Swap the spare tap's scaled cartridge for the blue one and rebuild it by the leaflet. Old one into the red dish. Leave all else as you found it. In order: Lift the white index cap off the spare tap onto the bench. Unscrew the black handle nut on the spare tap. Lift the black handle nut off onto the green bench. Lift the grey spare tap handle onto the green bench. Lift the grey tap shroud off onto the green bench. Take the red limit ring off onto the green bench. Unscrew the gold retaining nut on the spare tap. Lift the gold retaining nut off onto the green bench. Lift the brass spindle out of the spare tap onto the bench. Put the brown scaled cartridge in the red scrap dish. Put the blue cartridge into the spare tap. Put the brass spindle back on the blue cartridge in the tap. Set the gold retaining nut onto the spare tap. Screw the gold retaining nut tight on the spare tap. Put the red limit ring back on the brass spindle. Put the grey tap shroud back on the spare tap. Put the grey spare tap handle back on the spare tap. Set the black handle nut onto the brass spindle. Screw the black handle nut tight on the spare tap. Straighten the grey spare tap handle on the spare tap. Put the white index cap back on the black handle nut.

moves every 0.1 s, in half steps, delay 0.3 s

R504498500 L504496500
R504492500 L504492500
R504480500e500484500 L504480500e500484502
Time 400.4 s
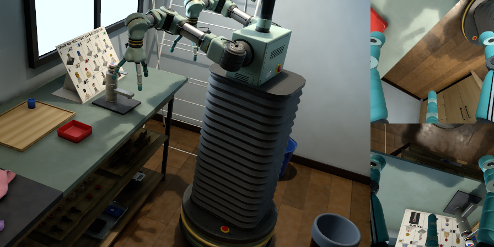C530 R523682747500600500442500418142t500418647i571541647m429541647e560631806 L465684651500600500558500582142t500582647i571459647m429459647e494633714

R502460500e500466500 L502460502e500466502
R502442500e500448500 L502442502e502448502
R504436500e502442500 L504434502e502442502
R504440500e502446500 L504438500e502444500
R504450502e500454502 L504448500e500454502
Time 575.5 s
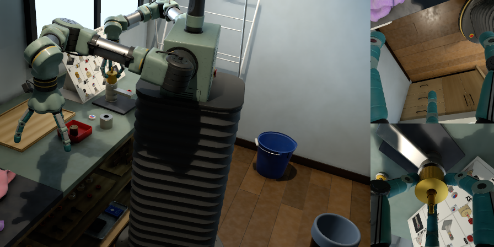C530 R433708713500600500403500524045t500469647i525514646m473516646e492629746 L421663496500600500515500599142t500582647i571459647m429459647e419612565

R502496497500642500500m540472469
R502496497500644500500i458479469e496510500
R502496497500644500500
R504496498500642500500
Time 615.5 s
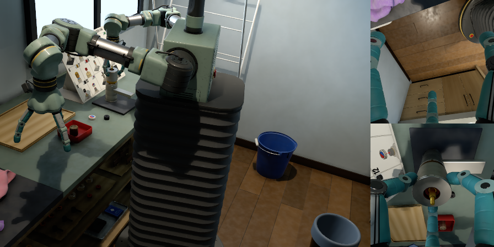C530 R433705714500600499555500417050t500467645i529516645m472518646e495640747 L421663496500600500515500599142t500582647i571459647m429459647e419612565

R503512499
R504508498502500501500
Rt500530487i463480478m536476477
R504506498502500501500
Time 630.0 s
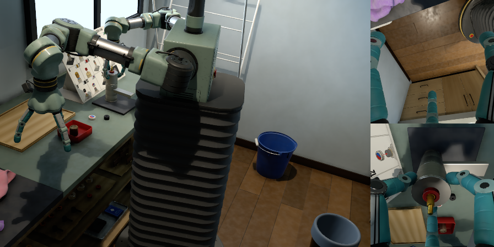C530 R433709713499600500555500416050t500466646i528515645m472517646e496643747 L421663496500600500515500599142t500582647i571459647m429459647e419612565

hold
Rt499531487m537477477
hold
R504510498
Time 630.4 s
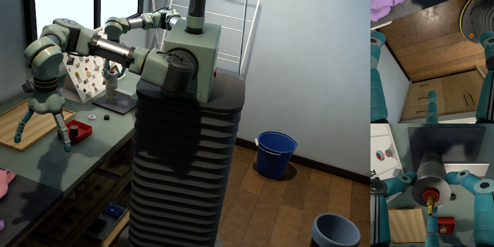C530 R433709713499600500555500416050t500466646i528515645m472517645e496643747 L422663496500600500515500599142t500582647i571459647m429459647e419612565

R504500498
R503492499
R503490499
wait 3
R504494498t500517495i481489492m521487492
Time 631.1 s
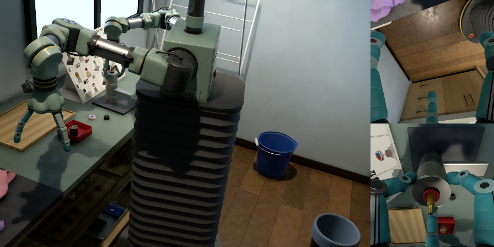C530 R433709713500600500555500416050t500466646i528515645m472517646e496643747 L421663497500600500515500599142t500582647i571459647m429459647e419612565

R504494498500502500500t500501500i499500500m501500500
R504486498t500499500i501501500m499501500
R504478498500500500500t500498500i502501500m498501500
R503466499t500497500i503501500m498501500
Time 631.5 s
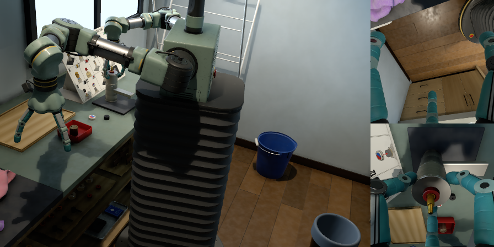C530 R433709713499600500555500416051t500465646i529515646m471517646e496643747 L421663496500600500515500599142t500582647i571459647m429459647e419612565

R501458498t500493500i507504500m493504500
R501450498t500492500i508505501m492504500
R502444497t500504500i498500501m502498500
R504438498501496498500t500510499i488495498m512493498
